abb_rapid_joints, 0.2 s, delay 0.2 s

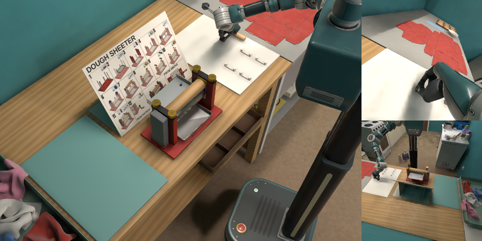R joints 36 55 -62 82 27 -87 143, 497 -446 43, 22 -6 -97, -27 -96 0, 0, tips 16 40 121, 17 51 122, 7 44 63, -10 41 57, -21 41 51. Torso joints 843. Base. Camera 90 884 1220, 25 -55 -80, -91 -42 0
MoveAbsJ [36.0,54.7,-62.0,81.8,27.5,-87.0,142.7], vmax, fine, tool0;
g_MoveTo 0.0;
Set_thumb [16.1,39.6,121.2];
Set_index [17.1,51.3,122.3];
Set_middle [6.7,44.1,63.1];
Set_ring [-9.7,41.2,56.8];
Set_little [-21.4,41.3,51.5];
Set_torso [843.4];
Set_base [0.0,0.0,0.0];

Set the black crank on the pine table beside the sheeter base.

MoveAbsJ [37.2,60.0,-62.8,93.9,28.4,-90.4,141.0], vmax, fine, tool0;
Set_thumb [20.1,66.7,107.2];
Set_index [23.1,25.3,106.3];
Set_middle [6.7,44.9,62.6];
Set_ring [-9.7,42.2,55.8];
Set_little [-21.2,41.8,50.9];
